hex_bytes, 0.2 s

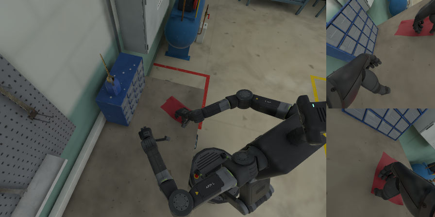R 167 1152 537, 0 100 0, -69 0 73, 36, tips 15 21 124, 21 72 125, 4 72 125, -12 73 122, -28 75 109. L -48 1050 355, 1 100 -1, 27 -1 -96, 80, tips 15 1 125, 21 -94 125, 4 -95 125, -13 -95 122, -27 -94 107. Camera 1169, 3 88 48, 100 -4 0

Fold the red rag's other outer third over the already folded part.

80480380F8008008009FE8008008008008008008008008008008008008008008008008008008008008002C1800800800800800800800800800800800800800800800
